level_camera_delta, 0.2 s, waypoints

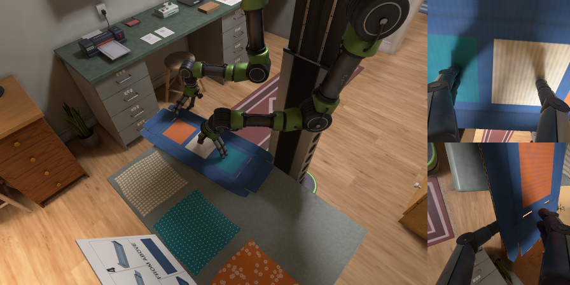R -214 940 1011, -35 81 -47, -56 -58 -59, 54, tips 0 3 140, 12 74 146, -12 74 146. L -72 932 751, -2 100 0, -79 -1 62, 126, tips 0 75 145, 12 -75 146, -12 -75 146. Base. Camera 950, -5 77 64, 100 7 0

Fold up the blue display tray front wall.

R500495500500500500487t500510492i500500500m500500500 L506519501499501498491t500496502i500508503m500512503 B500500500
